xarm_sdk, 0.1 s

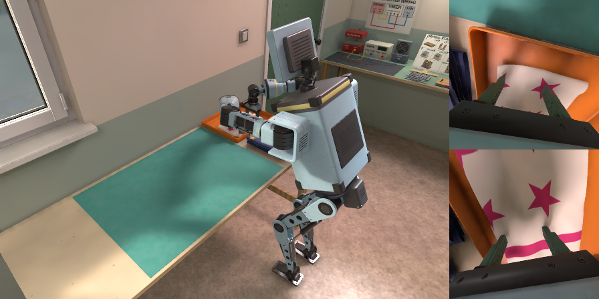R 587 -206 32, 1 1 -100, 100 -5 1, 73. L 587 -33 35, 0 -16 -99, 100 -1 0, 76. Base. Camera -523 1248 1091, 56 -59 -58, -74 -68 -2
right.set_servo_cartesian([586.5, -206.1, 31.6, 179.2, -0.6, 87.4])
right.set_gripper_position(563)
left.set_servo_cartesian([586.8, -32.8, 34.7, 179.9, 9.3, 89.6])
left.set_gripper_position(590)
base.move(0.0, 0.0, 0.0)

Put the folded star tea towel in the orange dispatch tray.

right.set_servo_cartesian([592.6, -210.4, 44.3, 179.3, -1.1, 81.0])
right.set_gripper_position(554)
left.set_servo_cartesian([581.8, -23.6, 50.9, 178.9, 8.9, 89.5])
base.move(0.0, 0.2, 0.0)
